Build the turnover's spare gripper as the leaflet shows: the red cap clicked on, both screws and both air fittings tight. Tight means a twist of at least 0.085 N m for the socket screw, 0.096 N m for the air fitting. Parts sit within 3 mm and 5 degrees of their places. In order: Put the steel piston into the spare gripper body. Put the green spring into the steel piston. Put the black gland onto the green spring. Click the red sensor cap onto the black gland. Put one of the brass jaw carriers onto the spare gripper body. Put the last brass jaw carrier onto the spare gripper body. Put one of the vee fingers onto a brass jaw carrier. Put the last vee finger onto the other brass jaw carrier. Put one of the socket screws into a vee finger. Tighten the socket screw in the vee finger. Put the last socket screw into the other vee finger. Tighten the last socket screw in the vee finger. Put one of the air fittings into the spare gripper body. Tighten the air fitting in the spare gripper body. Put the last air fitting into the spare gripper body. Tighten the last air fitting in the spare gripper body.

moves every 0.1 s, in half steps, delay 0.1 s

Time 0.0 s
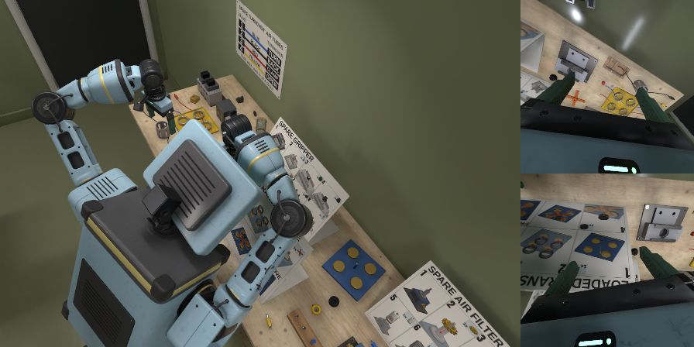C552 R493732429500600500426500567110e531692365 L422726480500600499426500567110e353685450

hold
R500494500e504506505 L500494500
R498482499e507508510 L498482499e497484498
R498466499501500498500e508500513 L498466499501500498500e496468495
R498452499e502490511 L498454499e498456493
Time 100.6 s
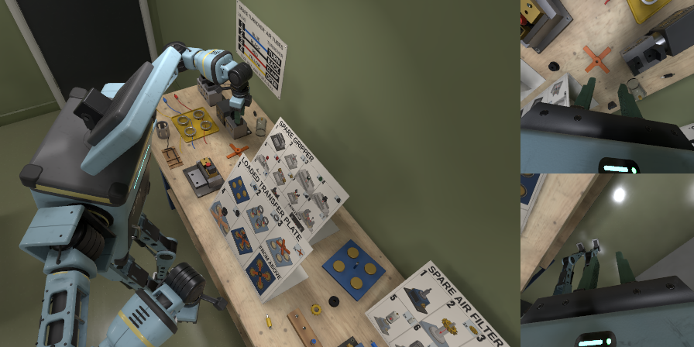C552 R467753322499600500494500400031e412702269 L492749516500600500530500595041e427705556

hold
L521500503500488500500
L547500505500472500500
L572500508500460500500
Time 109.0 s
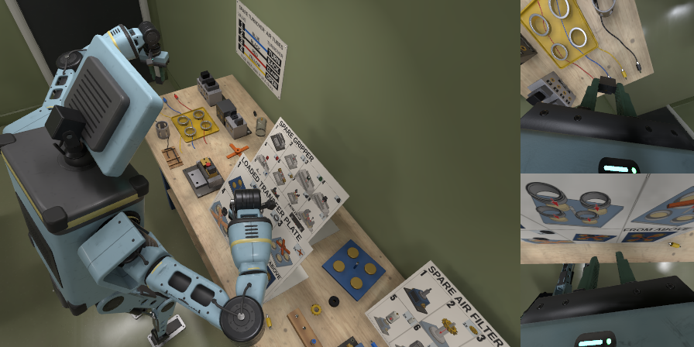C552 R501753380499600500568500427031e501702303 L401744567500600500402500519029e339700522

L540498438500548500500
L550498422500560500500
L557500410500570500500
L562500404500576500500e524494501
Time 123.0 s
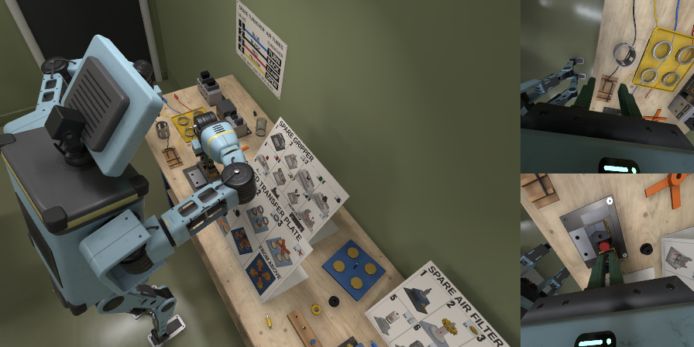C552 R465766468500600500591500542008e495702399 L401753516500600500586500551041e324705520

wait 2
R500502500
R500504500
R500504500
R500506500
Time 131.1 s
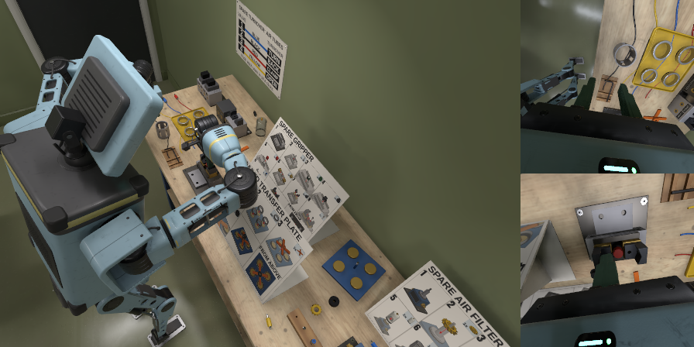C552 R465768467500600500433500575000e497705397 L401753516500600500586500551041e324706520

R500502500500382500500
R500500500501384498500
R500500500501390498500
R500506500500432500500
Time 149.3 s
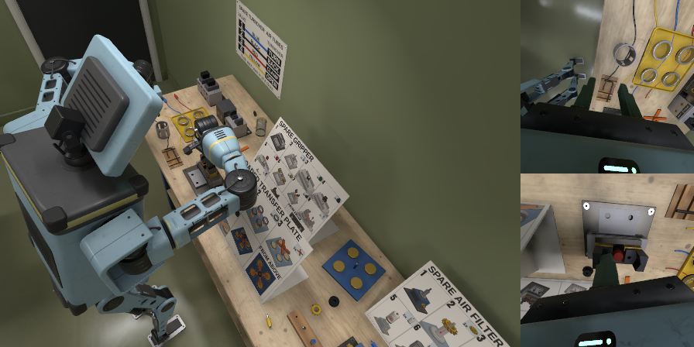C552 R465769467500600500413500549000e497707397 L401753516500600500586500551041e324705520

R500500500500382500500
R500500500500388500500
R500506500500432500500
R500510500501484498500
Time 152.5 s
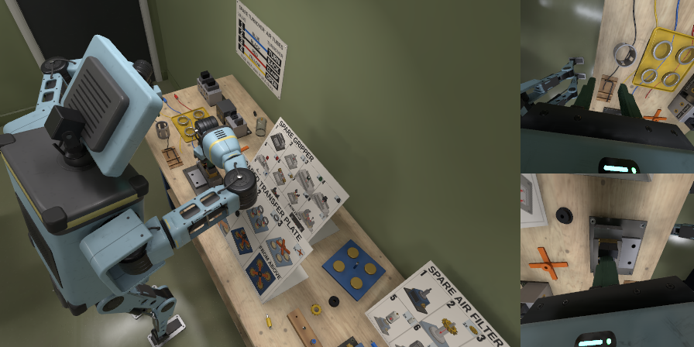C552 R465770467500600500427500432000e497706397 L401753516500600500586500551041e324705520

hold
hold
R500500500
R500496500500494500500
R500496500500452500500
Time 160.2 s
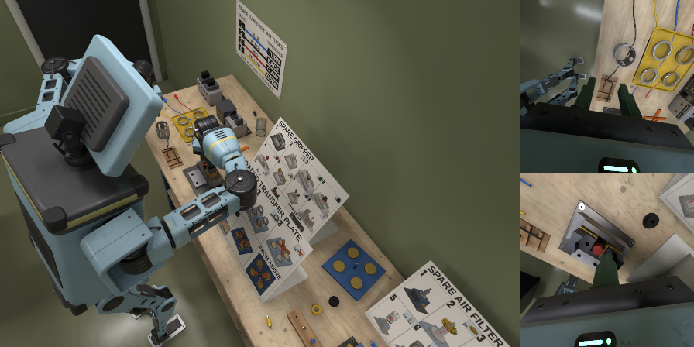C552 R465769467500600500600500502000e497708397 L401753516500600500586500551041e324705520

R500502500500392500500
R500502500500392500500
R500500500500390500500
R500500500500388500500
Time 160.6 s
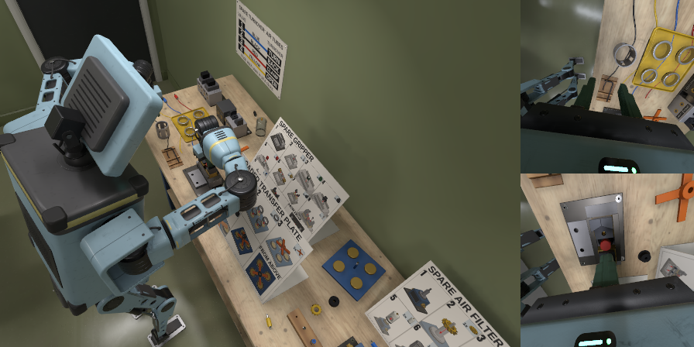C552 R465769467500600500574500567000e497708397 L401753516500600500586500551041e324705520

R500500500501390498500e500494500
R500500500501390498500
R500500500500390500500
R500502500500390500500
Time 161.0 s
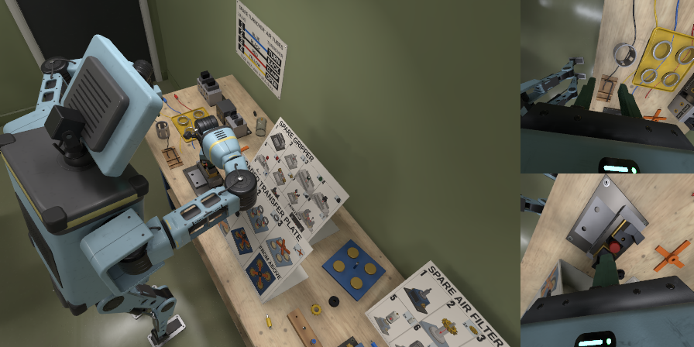C552 R465769467500600500489500599000e497708397 L401753516500600500586500551041e324705520

R500500500501390498500
R500500500501390498500
R500500500498390499500
R500500500498390499500
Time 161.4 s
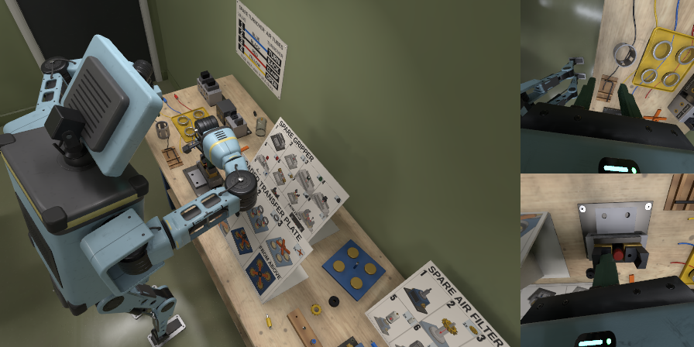C552 R465769467500600500419500559000e497708397 L401753516500600500586500551041e324705520

R500502500500398500500
R500506500500436500500
R500510500500486500500
R500508500500544500500
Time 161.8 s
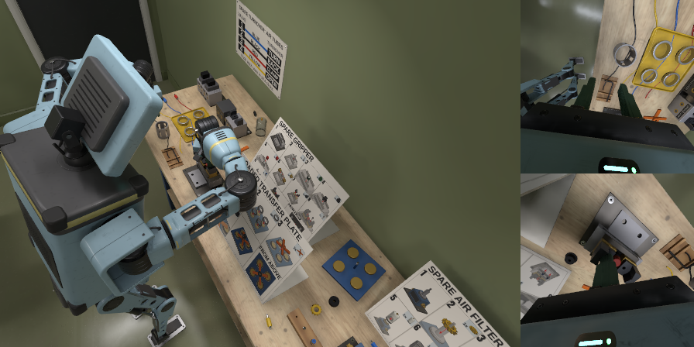C552 R465770467499600500401499515000e497709397 L401753516500600500586500551041e324705520

R500506500500590500500
R500506500500610500500e502496501
R498506499499614502500
R497506500499614502500
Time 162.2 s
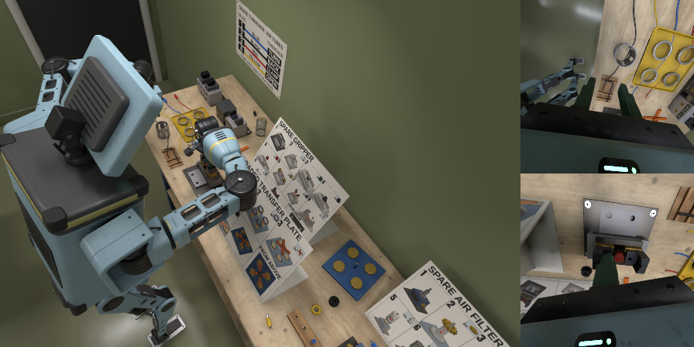C552 R466770467500600500430500572000e497708397 L401753516500600500586500551041e324706520

R497506500499616502500
R497506500502614501500
R499506502502612501500
R499506502499614502500
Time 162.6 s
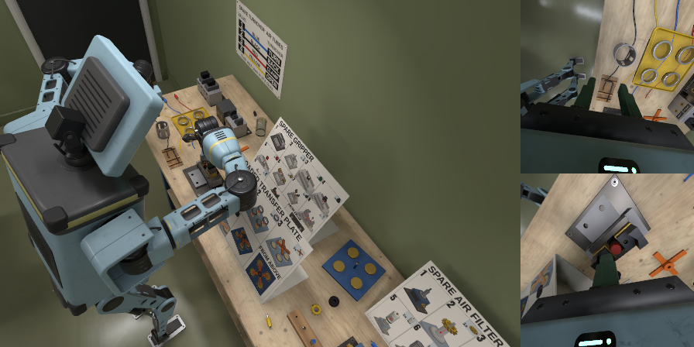C552 R465770467500600500509500600000e497709397 L401753516500600500586500551041e324706520

R499506502499606502500
R497506500500566500500
R498506499502522501500
hold
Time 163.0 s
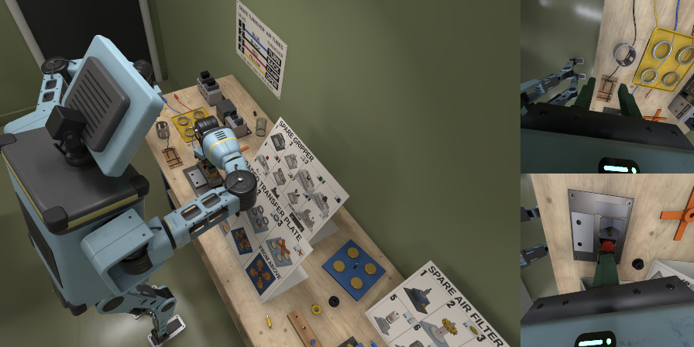C552 R466770467500600500565500576000e497709398 L401753516500600500586500551041e324706520

R498506499500500500500
hold
hold
R498500499
R497494500
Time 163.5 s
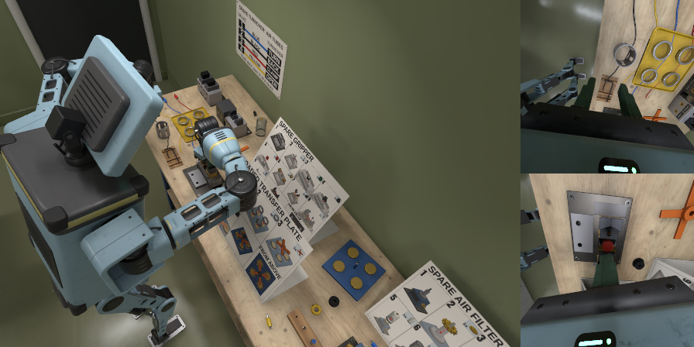C552 R466770467500600500565500576000e497709397 L401753516500600500586500551041e324706520

R493492502
R492494507
R494498505
R498500503
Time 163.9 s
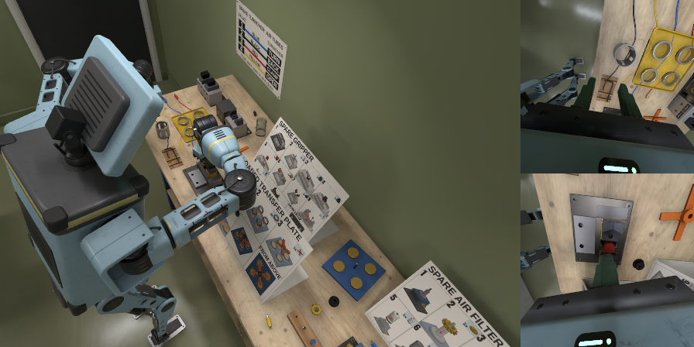C552 R464769468500600500565500576000e496708398 L401752516500600500586500551041e324706520

hold
hold
R501500498500500500514
hold
hold
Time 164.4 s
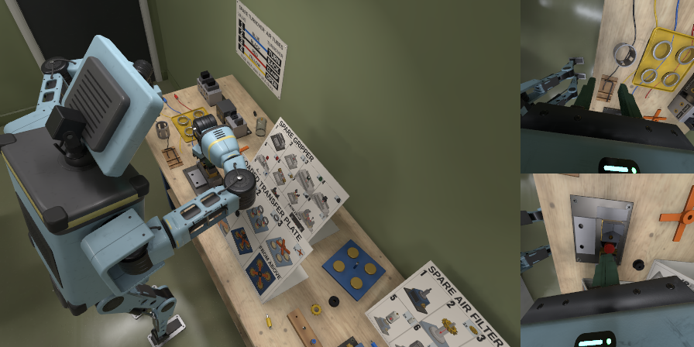C552 R464769468500600500565500576006e496708398 L401753516500600500586500551041e324706520

hold
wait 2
R500504500
R501508498
R501510498
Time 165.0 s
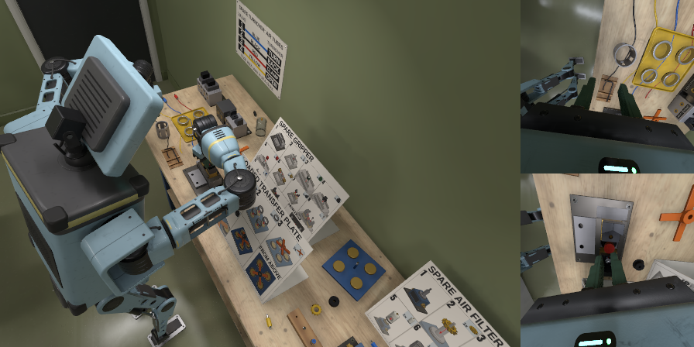C552 R464769468500600500565500576014e496709398 L401753516500600500586500551041e324706520

R500510500
hold
hold
hold
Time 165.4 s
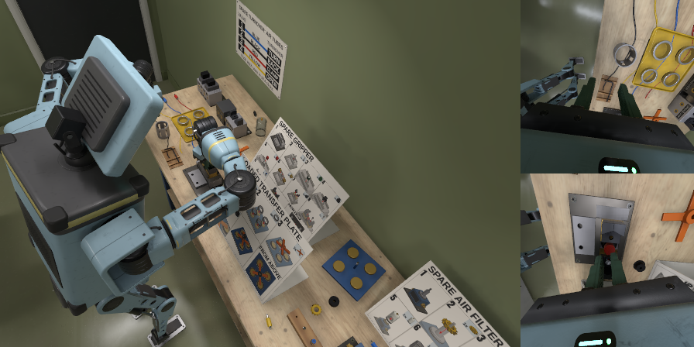C552 R464771468500600500565500576014e496710398 L401753516500600500586500551041e324706520

R500500500500500500486
hold
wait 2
R500502500500504500500
R502502501500528500500
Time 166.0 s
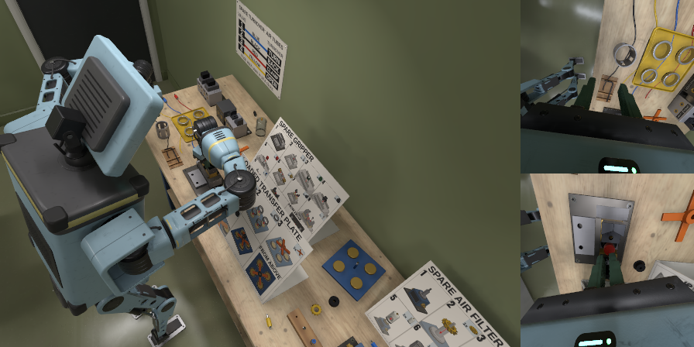C552 R464771468500600500565500576009e496709398 L401753516500600500586500551041e324706520

R503500502500554500500
R503500502500564500500
R503500502500568500500e500494500
R504500501500568500500
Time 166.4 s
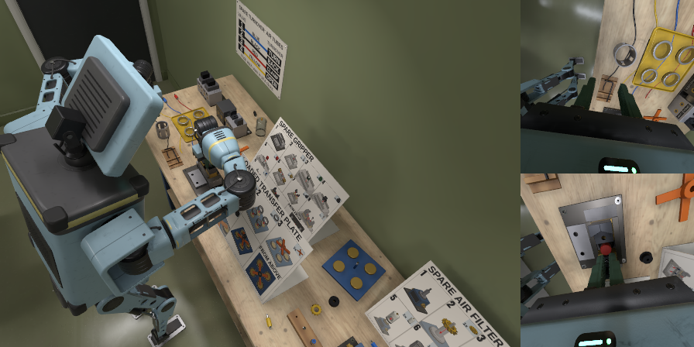C552 R465771468500600500589500545008e496709399 L401753516500600500586500551041e324706520

R503500500502562501500
R502500501502540501500
R500500500500514500500
hold
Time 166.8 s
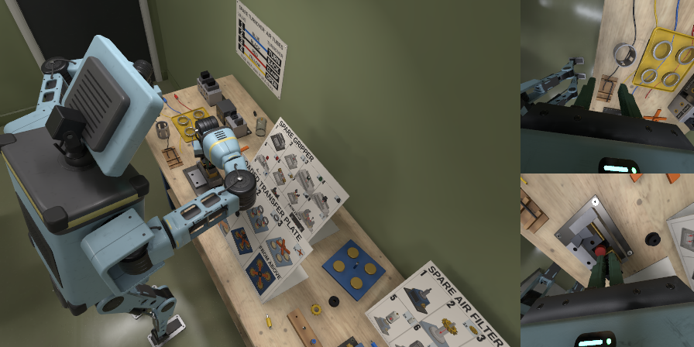C552 R465771468500600500599500511008e496709398 L401753516500600500586500551041e324706520

hold
R499500502500496500500
R498500503500492500500
hold
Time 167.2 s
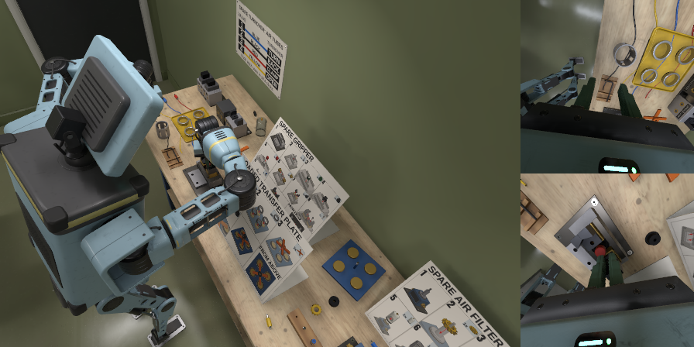C552 R465771468500600500599500513008e496709398 L401753516500600500586500551041e324706520

R498500503
hold
hold
R498502503500500500510
R498502503500500500505
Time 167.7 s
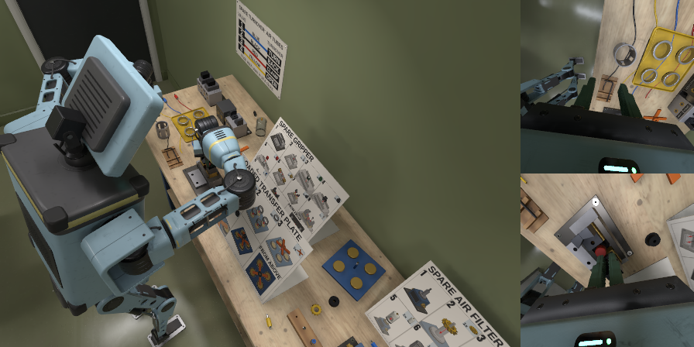C552 R465771468500600500599500513008e496709399 L401753516500600500586500551041e324706520

hold
hold
R501498498502478501500
R500500497500440500500
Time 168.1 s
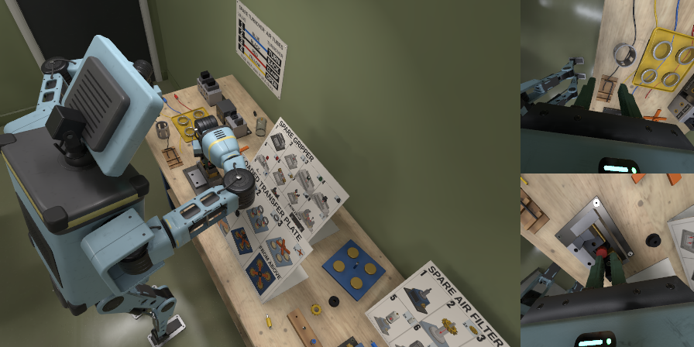C552 R465771469500600500599500515013e496709399 L401753516500600500586500551041e324706520

R496500495500412500500
R496500495500402500500
R498500496500426500500
R500500497500464500500
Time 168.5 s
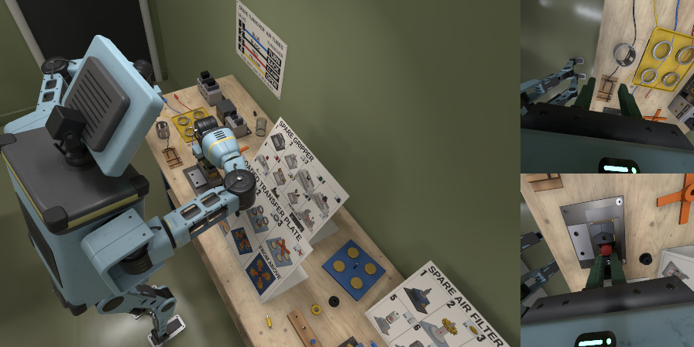C552 R464771468500600500571500571013e496709398 L401753516500600500586500551041e324706520

hold
hold
R500500500500502500487
hold
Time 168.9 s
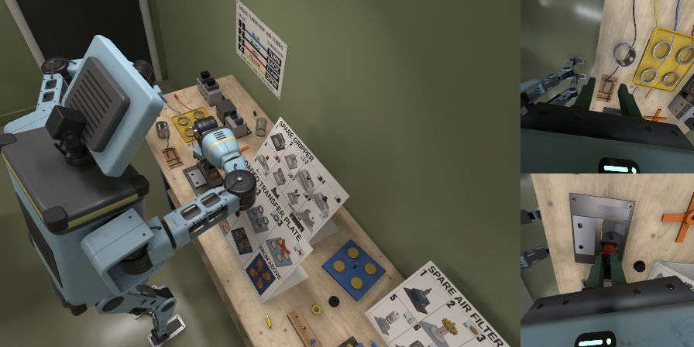C552 R464771468499600500564500576013e496709398 L401753516500600500586500551041e324706520

hold
hold
R500502500500504500500
R502502501500528500500
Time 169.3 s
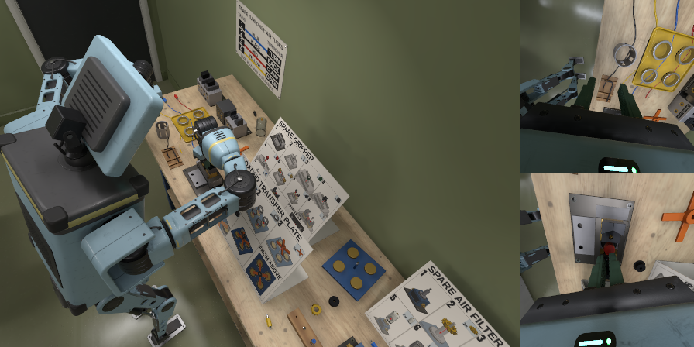C552 R464771468500600500566500576008e496709398 L401753516500600500586500551041e324706520

R503502502500554500500
R500502503500566500500
R502502501500568500500
R503502502500568500500
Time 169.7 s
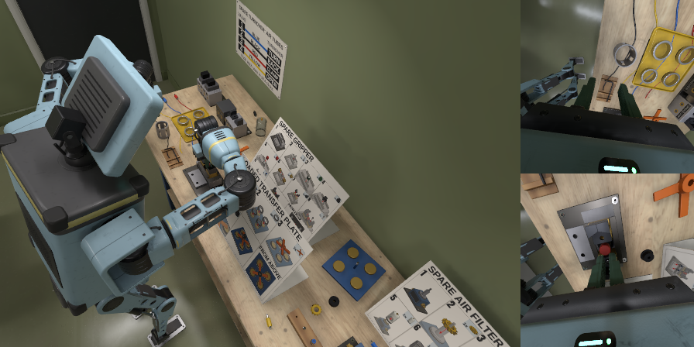C552 R465771468500600500592500539008e496710398 L401753516500600500586500551041e324706520

R503502500500564500500
R503502500500540500500
hold
R500502500500502500500
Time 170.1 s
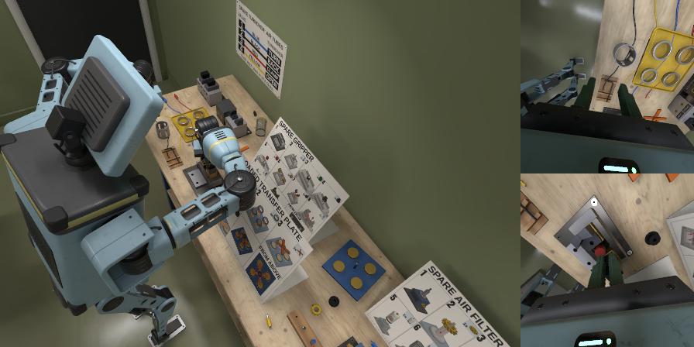C552 R465771468500600500600500510008e496710398 L401753516500600500586500551041e324706520

hold
hold
R499502502500496500500
R498502503500492500500
hold
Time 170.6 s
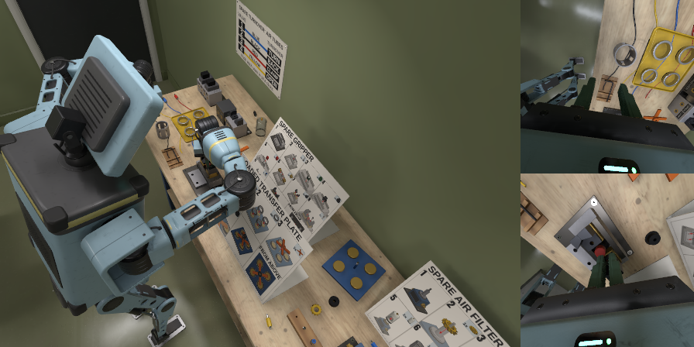C552 R465771468500600500599500511008e496710398 L401753516500600500586500551041e324706520

hold
hold
R499502502500498500510
R499502502500498500505
hold
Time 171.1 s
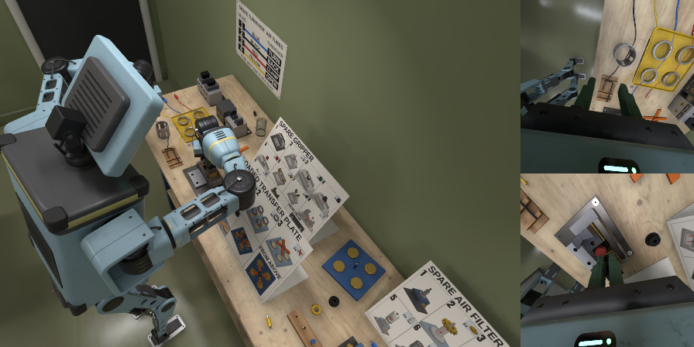C552 R465771469500600500599500513014e496710399 L401753516500600500586500551041e324706520

hold
R500498500
hold
hold
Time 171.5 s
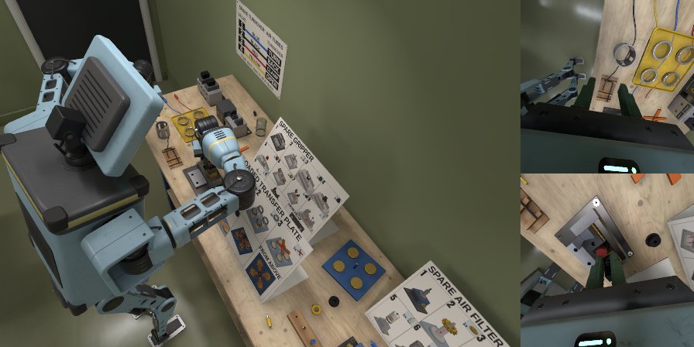C552 R465771469500600500599500513013e496710399 L401753516500600500586500551041e324706520

hold
R498500499500460500500e498492499
R497500498500418500500
R497500498500404500500
R496504495500410500500
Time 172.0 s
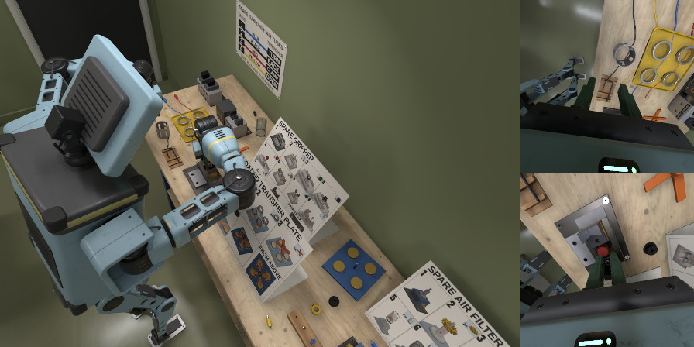C552 R465771468500600500586500550013e496709399 L401752516500600500586500551041e324705520

R498500496500444500500
R500500500500480500500
hold
R500500500
